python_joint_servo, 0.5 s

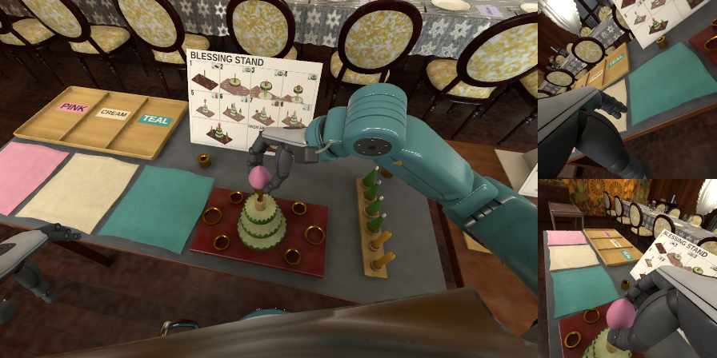R joints 45 33 -44 135 -131 83 -117, 371 -29 259, -18 44 -88, 94 35 -1, 33, tips 15 19 124, 21 69 125, 4 66 126. L joints -32 33 33 143 42 -75 10, 295 379 144, 0 0 -100, -100 0 0, 96, tips 15 12 123, 21 -106 124, 4 -106 125. Torso joints 364. Base. Head -8 55. Camera 121 -10 609, 57 -8 -82, -14 -99 0
right.servo_j([0.784, 0.575, -0.773, 2.359, -2.287, 1.454, -2.048])
right.gripper.move(0.033)
right.move_thumb(0.015, 0.019, 0.124)
right.move_index(0.021, 0.069, 0.125)
right.move_middle(0.004, 0.066, 0.126)
left.servo_j([-0.552, 0.584, 0.569, 2.488, 0.735, -1.316, 0.171])
left.gripper.move(0.096)
left.move_thumb(0.015, 0.012, 0.123)
left.move_index(0.021, -0.106, 0.124)
left.move_middle(0.004, -0.106, 0.125)
torso.move(0.364)
base.move(0.000, 0.000, 0.000)
head.move(-0.139, 0.961)

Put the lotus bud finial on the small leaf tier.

right.servo_j([0.770, 0.573, -0.771, 2.302, -2.237, 1.431, -2.065])
right.gripper.move(0.018)
right.move_thumb(0.016, 0.030, 0.122)
right.move_index(0.021, 0.061, 0.123)
right.move_middle(0.005, 0.061, 0.124)
